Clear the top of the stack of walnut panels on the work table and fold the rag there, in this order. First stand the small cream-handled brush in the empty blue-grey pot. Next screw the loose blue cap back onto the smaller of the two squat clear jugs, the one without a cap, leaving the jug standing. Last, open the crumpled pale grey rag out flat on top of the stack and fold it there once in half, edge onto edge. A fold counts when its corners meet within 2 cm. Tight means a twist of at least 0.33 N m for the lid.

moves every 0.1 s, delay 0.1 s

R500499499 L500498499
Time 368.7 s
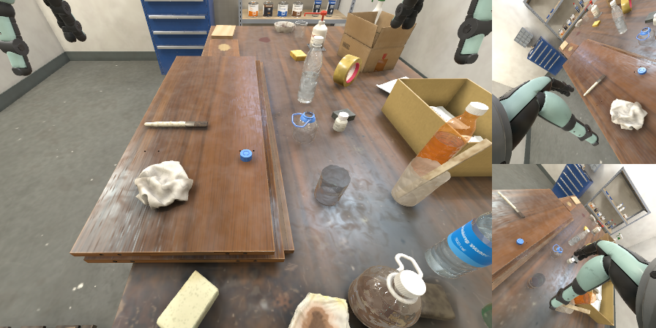C547 R546516310500600500499500600081t513490603i518589604m503590605e609505263 L449522317500600500501500400081t513510603i518411604m503410605e390514264

Lm500501500
Li498500500m500516499
Li496500500m500537488
R500498498 Li496500500m501548468
Li497500500m502537463
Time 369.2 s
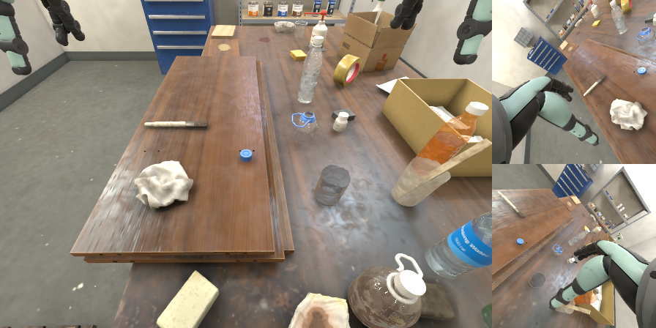C547 R546516309500600500499500600081t513490603i518589604m503590605e609505263 L449522317500600500501500400069t513510603i515411604m504446594e390514264

Lm501517472
hold
Lm500502494
Lm500500496
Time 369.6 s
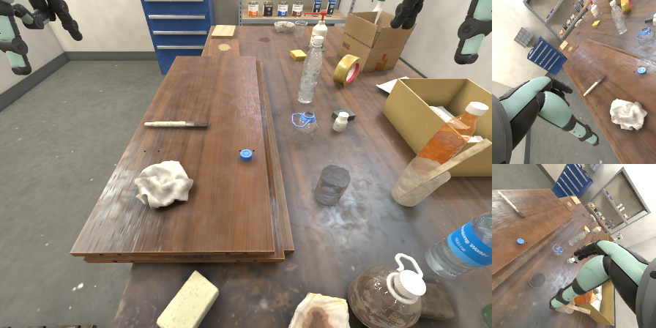C547 R546516309500600500499500600081t513490603i518589604m503590605e609505263 L449522317500600500501500400061t513511603i513411604m505463566e390514264

L500504504t500494501i500505501
L501512513t500491500i499510498
L501520524t500488495i500512494
L500526531t500487488i500513487
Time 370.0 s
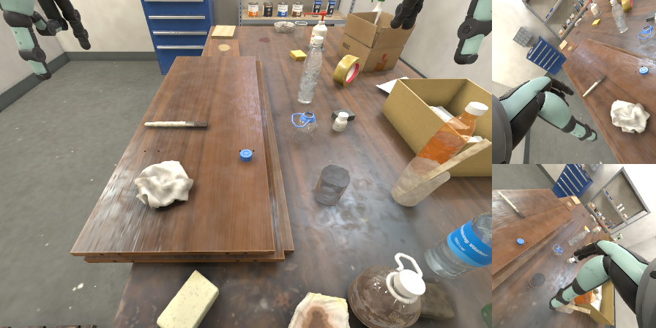C547 R546516309500600500499500600081t513490603i518589604m503590605e609505263 L449527324500600499501499400046t513502603i513422603m505463563e391517267

L500529534501501500500t500489487i500511488
L501529535t500489491i500510493
L501530535t500492497i500502500
L500530535501501500500t500495499i501505498m500500498
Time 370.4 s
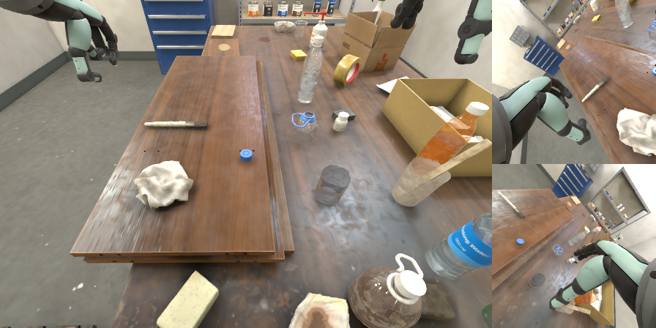C547 R546516309500600500499500600081t513490603i518589604m503590605e609505262 L449541339500600499500499400027t513488591i513434592m505463563e394526275

L500530535t500497499i500503499m500500499
L501530535t500496498i501506498
L501530535t501489497i502511497m501500498
L500530535t500498500i500501501m500500501
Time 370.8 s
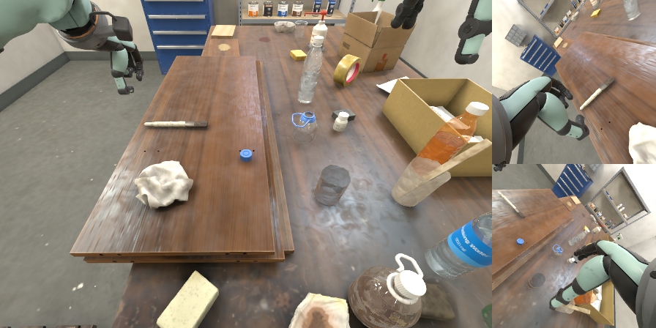C547 R546516309500600500499500600081t513490603i518589604m503590605e609505262 L450555356500600499499499400018t513482590i514440590m505463561e400536282

L500529535501501500500t501496499i501505499m500501500
L501529535t500504501i499495502m500500502
L501530533
L501529529
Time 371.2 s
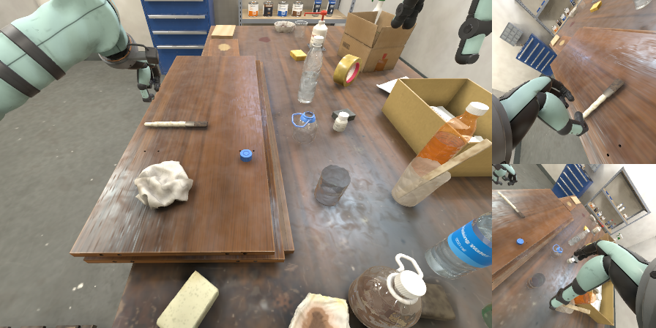C547 R546516309500600500499500600081t513490603i518589604m503590605e609505262 L450569372500600498498498400017t514481590i514440591m505463562e410544288

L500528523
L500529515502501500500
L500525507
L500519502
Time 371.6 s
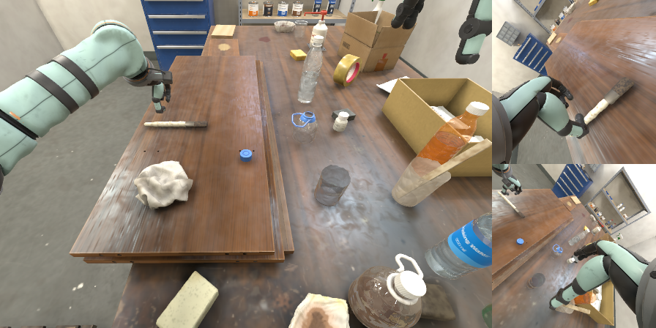C547 R546516309500600500499500600081t513490603i518589604m503590605e609505262 L450582379500600499497499400020t513483590i514438592m505463563e415550291

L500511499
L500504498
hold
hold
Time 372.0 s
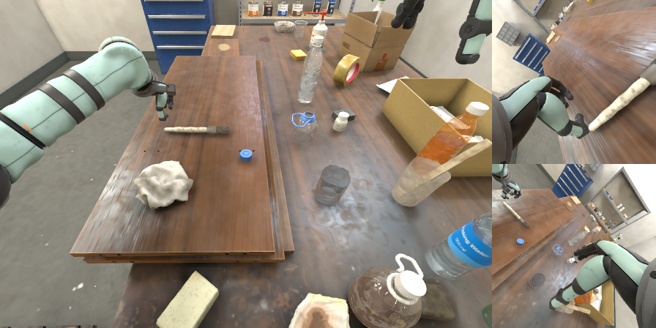C547 R546516309500600500499500600081t513490603i518589604m503590605e609505262 L450586380500600500497500400020t513483590i514438592m505463563e415552291

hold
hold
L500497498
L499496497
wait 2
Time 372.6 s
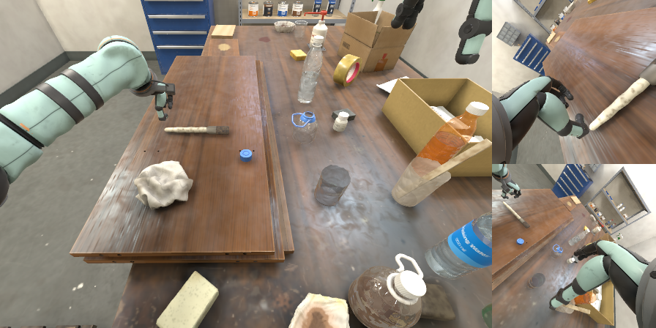C547 R546516309500600500499500600081t513490603i518589604m503590605e609505262 L450585379500600500497500400020t513483590i514438592m505463563e414552291

hold
L509499496500499500500
L518499492
L525499489
L529500487
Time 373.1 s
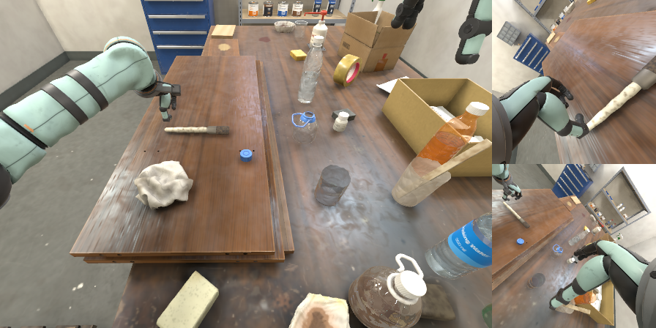C547 R546516309500600500499500600081t513490603i518589604m503590605e609505262 L455585377500600500498500400020t513483590i514438592m505463563e416553291

L527504488500499500500
L522509490
L512513494
L503515497
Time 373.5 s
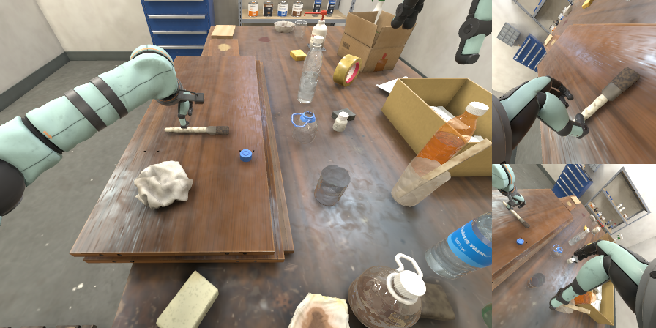C547 R546516309500600500499500600081t513490603i518589604m503590605e609505262 L466589373500600500499500400020t513483590i514438592m505463563e418555292

L500513498500500500500
L500509499
L500504499
hold
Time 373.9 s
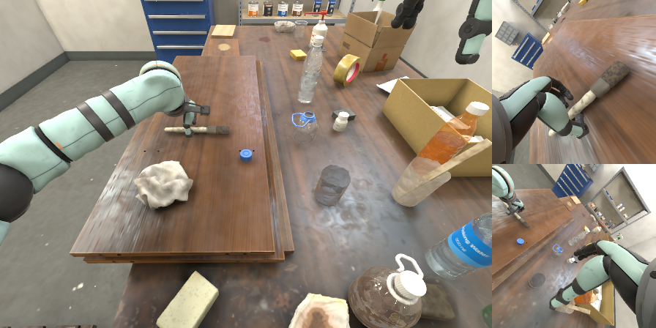C547 R546516309500600500499500600081t513490603i518589604m503590605e609505262 L467595373500600500499500400020t513483590i514438592m505463563e418557292

hold
hold
L499499499
L499501499
L500503498
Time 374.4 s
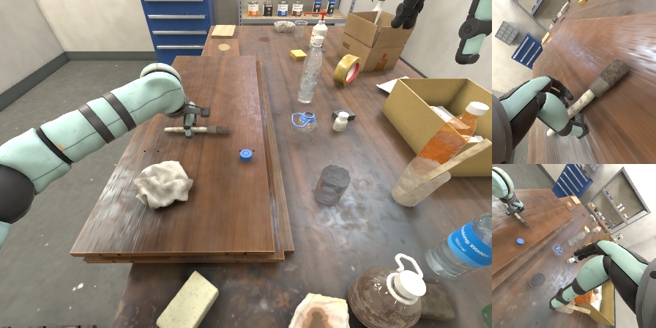C547 R546516309500600500499500600081t513490603i518589604m503590605e609505262 L466595373500600500499500400020t513483590i514438592m505463563e418558292

L500504498
L500504499
L500504499
L500505498
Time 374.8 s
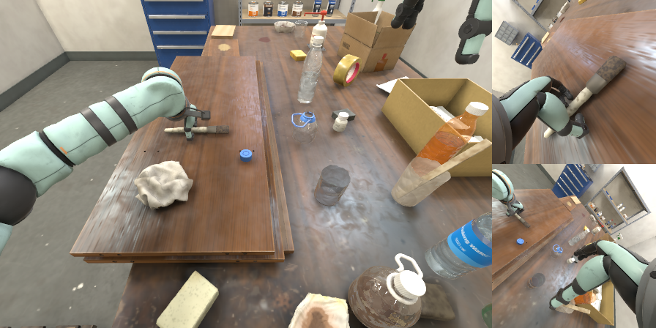C547 R546516309500600500499500600081t513490603i518589604m503590605e609505263 L466597373500600500499500400019t513483590i514438591m505463562e419559292

L500498499m500501501
hold
hold
hold
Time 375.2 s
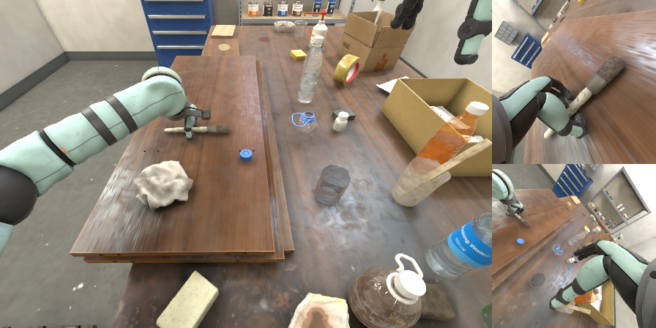C547 R546516309500600500499500600081t513490603i518589604m503590605e609505262 L467597373500600500499500400019t513483590i514438591m505464562e419558292

hold
hold
hold
Lm500499501
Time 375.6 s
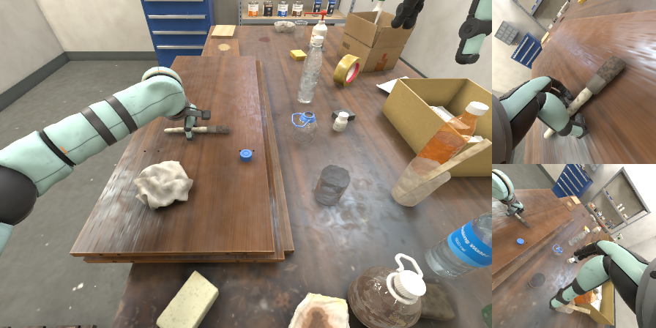C547 R546516309500600500499500600081t513490603i518589604m503590605e609505262 L467597373500600500499500400019t513483590i514438592m505464562e419558292

hold
L499499498t501495500i501505500
Lm499500500
Li501505500m500501500
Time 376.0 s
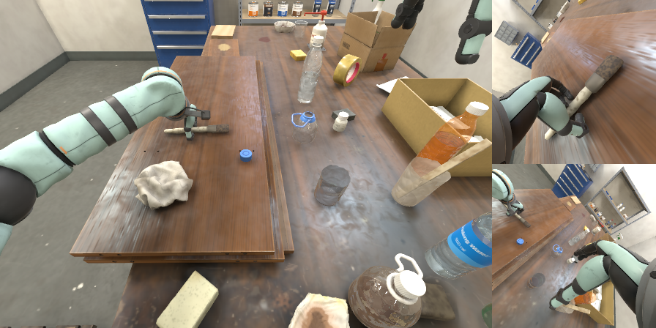C547 R546516309500600500499500600081t513490603i518589604m503590605e609505262 L466597373500600500499500400015t514480590i514442592m505463563e418559292

Li500505500
Lt500499500i500505500
Lt500499500i500505500
Lt500497500i500505500m500499500
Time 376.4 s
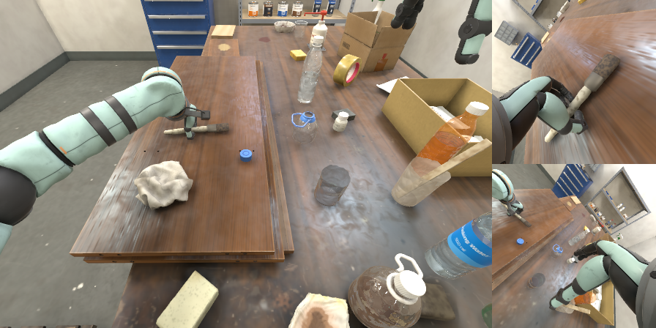C547 R546516309500600500499500600081t513490603i518589604m503590605e609505262 L466597373500600500499500400009t514477590i515447592m505464562e418559292

Lt500496500i500505500
Lt500496500i500505500
Lt500501500i500501500
Lt500499499i500502499
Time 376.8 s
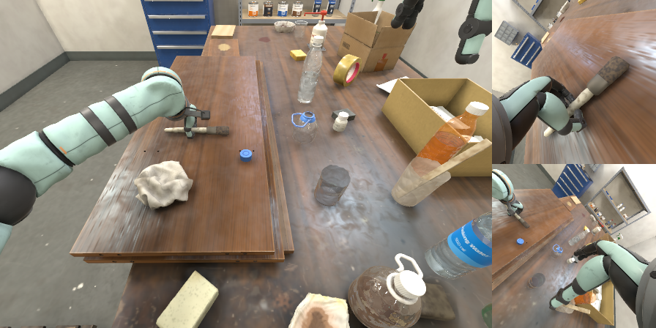C547 R546516309500600500499500600081t513490603i518589604m503590605e609505262 L466597373500600500499500400006t514475591i515450592m505463562e418559292

L500500499t501496497i501504497m500500497
L500501499t501494497i501505497
hold
L500500498t500494498i501506498m500500497
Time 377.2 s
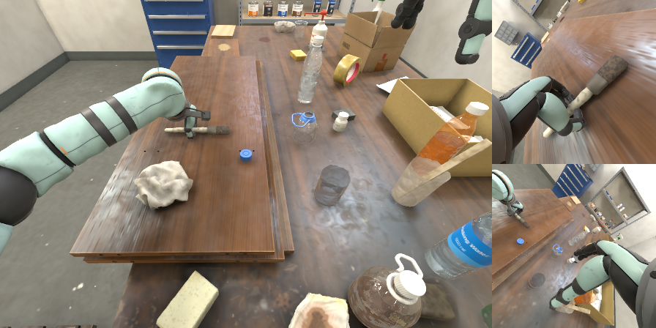C547 R546516309500600500499500600081t513490603i518589604m503590605e609505262 L466597373500600500499500400005t515474590i515451591m505463559e418559292

hold
Lm500500497
hold
Lm500500498
hold
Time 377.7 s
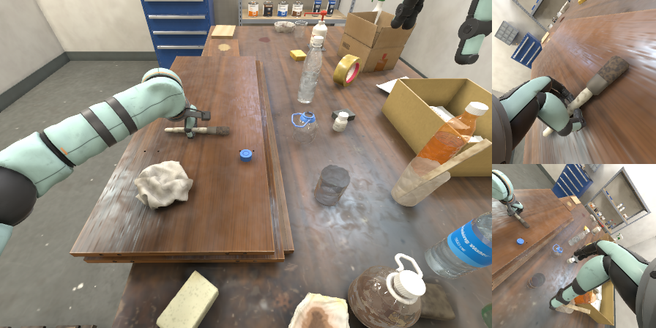C547 R546516309500600500499500600081t513490603i518589604m503590605e609505263 L467597373500600500499500400004t515474590i515451591m505463555e418559292

Lm500500498
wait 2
Lm500499499
L499499499
hold
L500500499
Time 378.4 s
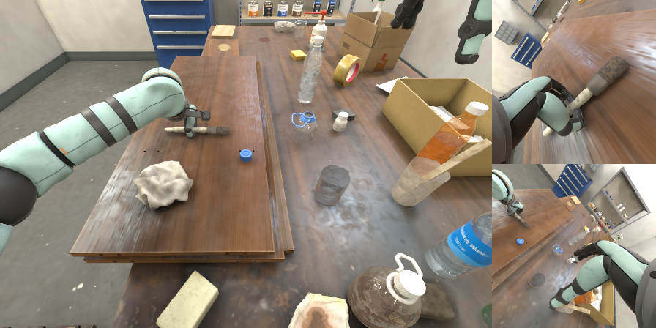C547 R546516309500600500499500600081t513490603i518589604m503590605e609505262 L466597373500600500499500400005t514474590i515451591m505462553e418559292

hold
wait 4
L499496499
L499489499
L500477499
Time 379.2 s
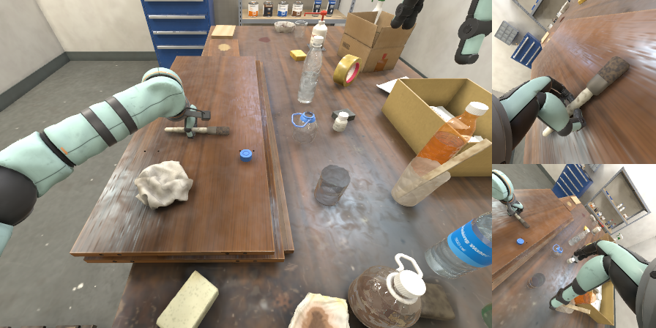C547 R546516309500600500499500600081t513490603i518589604m503590605e609505262 L466596373500600500499500400005t514474590i515451591m505462553e418558292

L501465498
L504456496501502501500
L509454494503504503500
L518461490507508507500
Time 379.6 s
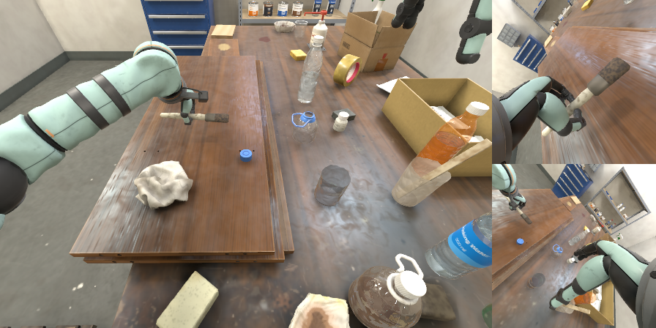C547 R546516309500600500499500600081t513490603i518589604m503590605e609505262 L468581372499600502497501400005t514474590i515451591m505462553e419550293

L527470487510513510500
L530478485510515510500
L531483484510515511500
L531485484511515511500
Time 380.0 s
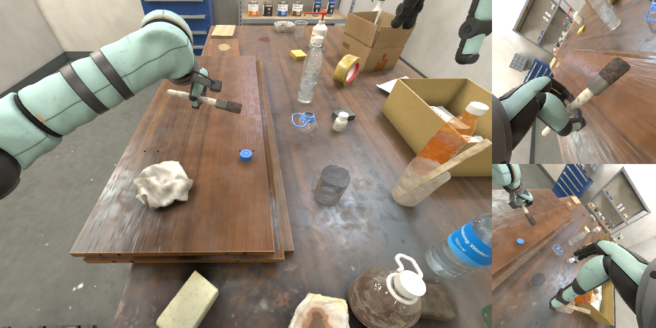C547 R546516309500600500499500600081t513490603i518589604m503590605e609505262 L479569367486597518477514404005t514474590i515451591m505462553e422546293

L530485484511515510500
L529485484511515510500
L530486484511515511500e511494503
L531486484511515511500e512493503
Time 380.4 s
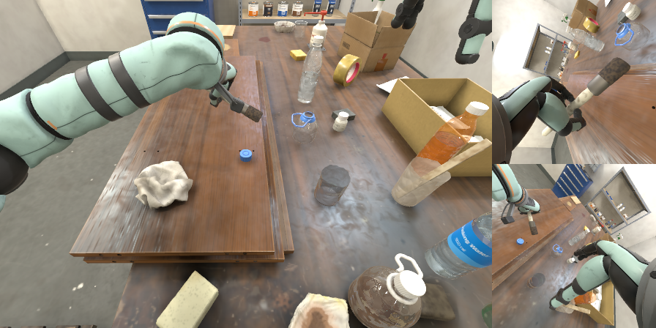C547 R546516309500600500499500600081t513490603i518589604m503590605e609505262 L492562361477589539452524416005t514474590i515451591m505462553e426544294

L530487484510515510500
L531489484510515510500
L531491484511515511500
L532493483511515511500
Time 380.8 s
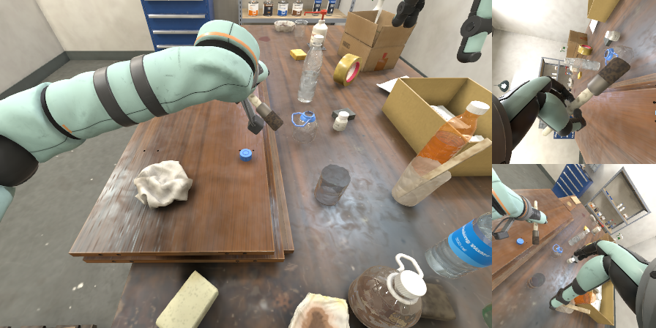C547 R546515309500600500499500600081t513490603i518589604m503590605e609505262 L506557355474577559430527434005t514474590i515451591m505462553e431541296

L532494483511515510500
L533497482511515510500
L534498482511515511500
L534499483511516511500e517497501
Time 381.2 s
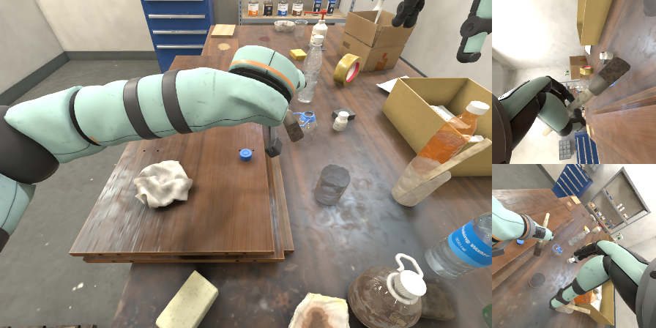C547 R546515309500600500499500600081t513490603i518589604m503590605e609505262 L522555348478561576413523457005t514474590i515451591m505462553e439541296

L534500483511516510500e517496500
L534501482511515510500
L533502482511515510500
L533502482511515511500
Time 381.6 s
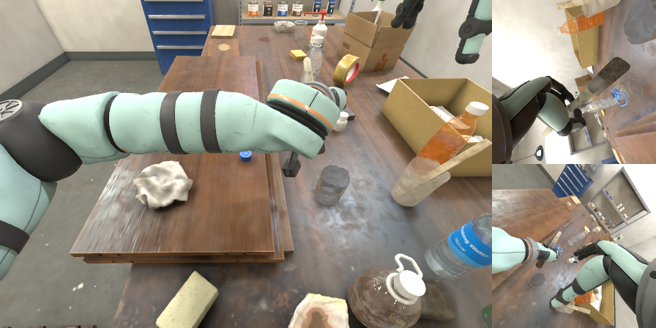C547 R546516309500600500499500600081t513490603i518589604m503590605e609505263 L538556341489543589402513482005t514474590i515451591m505462553e447540296

L532502484510514510500
L523505488507511507500
L512506492504507504500
L504503496502503501500
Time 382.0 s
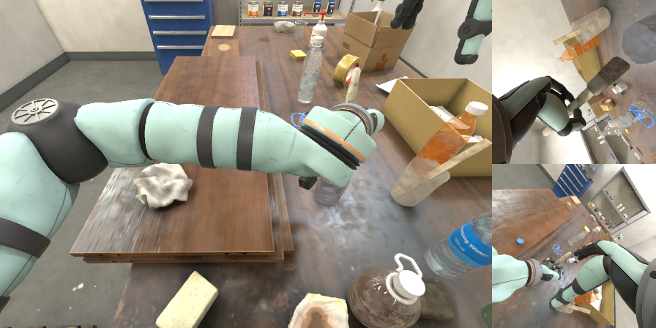C547 R546516309500600500499500600081t513490603i518589604m503590605e609505263 L550558336501530595400500501005t514474590i515451591m505462553e453540296

hold
hold
hold
hold
hold
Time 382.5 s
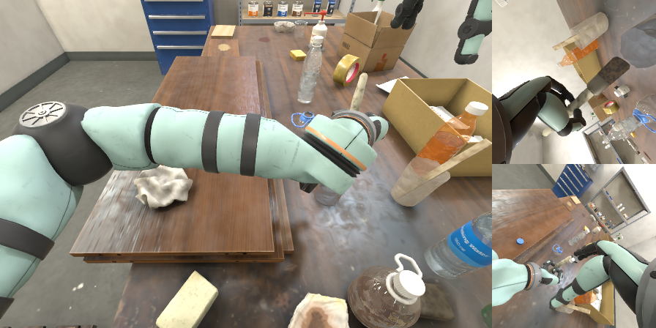C547 R546516309500600500499500600081t513490603i518589604m503590605e609505263 L551558335502529596400500503005t514474590i515451591m505462553e454540296

L498499499
hold
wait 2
L499502499
L499507499
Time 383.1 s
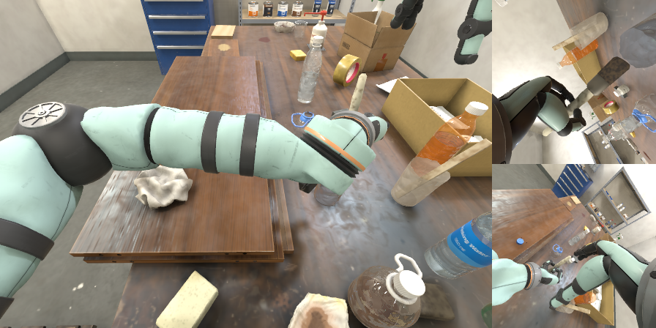C547 R546516309500600500499500600081t513490603i518589604m503590605e609505263 L551559335502529596400500503005t514474590i515451591m505462553e454541296

L499511499e500505500
L499513498e500507500
L499513498
L499515498
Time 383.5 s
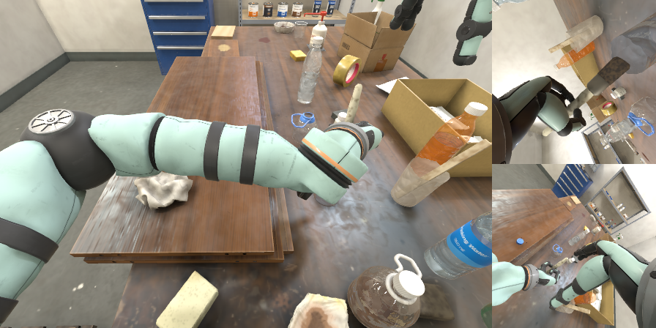C547 R546516310500600500499500600081t513490603i518589604m503590605e609505263 L551565335503529596400500503005t514474590i515451591m505462553e454544296

L499517496
L499519494
L499521493
L499520493
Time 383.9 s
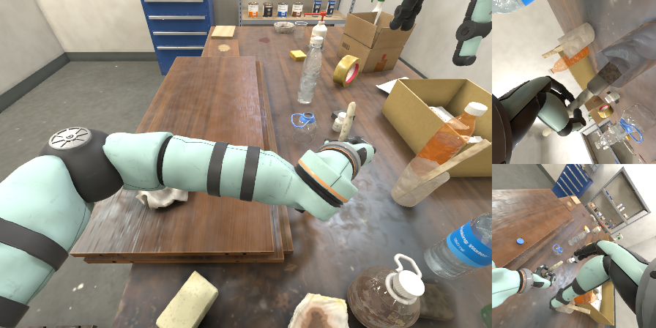C547 R546516309500600500499500600081t513490603i518589604m503590605e609505263 L551573334502529596400500502005t514474590i515451591m505462553e454551296

L499517495
L499513497
L499508498e501503500
L499505498
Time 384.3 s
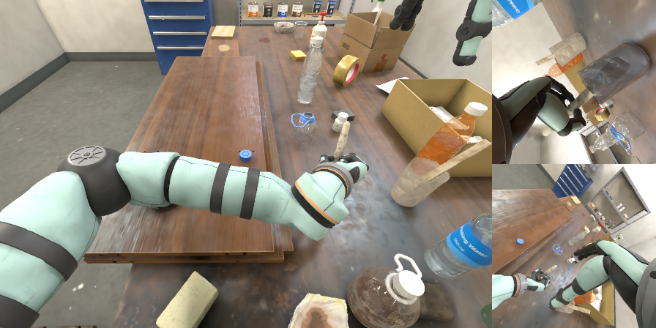C547 R546516309500600500499500600081t513490603i518589604m503590605e609505263 L551581333502530596400500502005t514474590i515451591m505462553e454556296

hold
hold
hold
Rt500505501i500495501m500494500 Lt501498499i501503499
Rt500511501i500489501m500489500 Lt501500500i500501500
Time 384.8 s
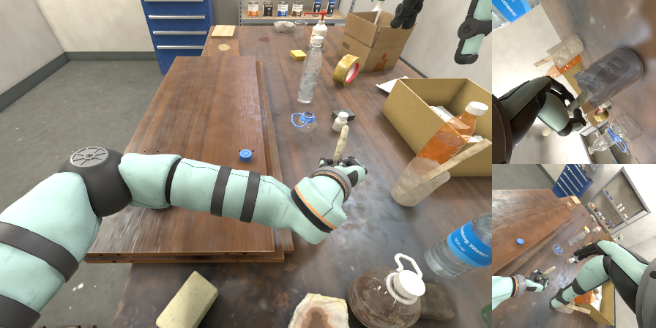C547 R546516309500600500499500600081t513490603i518589604m503589605e609505263 L551582332502529596400500503005t514474590i515451591m505462553e454556295

Rt500511501i500488501m500488500 Lt500501500i500499500
Rt500512500i500488500m500488500 Lt499502500i499499500
Rt500511500i500490500m500488500 Lt499503500i500498499
Ri500496500m500497500 Lt499503500i499497499
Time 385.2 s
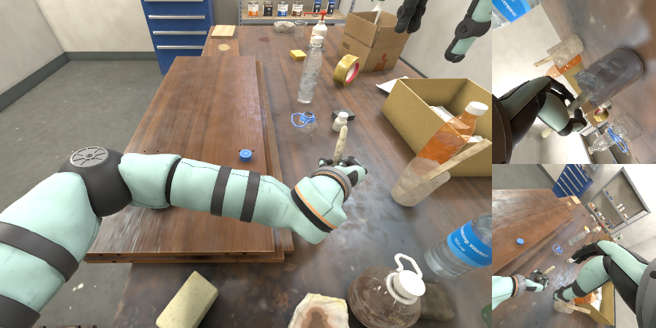C547 R546516309500600500499500600059t513503605i518574606m503575605e609505263 L551582332502529596400500503007t514476590i515449592m505462553e454556295

Rt500502500m500499500 Lt499509501i499490499m500501503
Rt500502500i500499500m500499500 Lt499512501i498485500m500501506
Rt501514498i500490499m500493499 Lt499509500m500502506
Rt500501500i500499500m500498500 Lm500500505
